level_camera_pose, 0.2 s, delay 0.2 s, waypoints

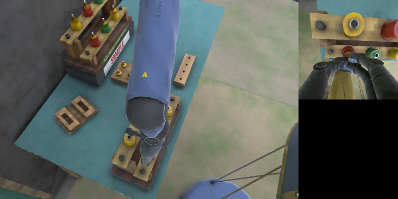R 22 774 237, 0 100 6, 39 -6 92, 0, tips 0 -10 176, 15 12 178, -15 3 175. Base. Camera 944, 2 86 50, 100 -2 0
R506694309500600506539494592000t500500500i500500500m500500500 B500500500

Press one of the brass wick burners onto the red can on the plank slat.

R505696309500600506539494592000t500510495i500488495m500498499
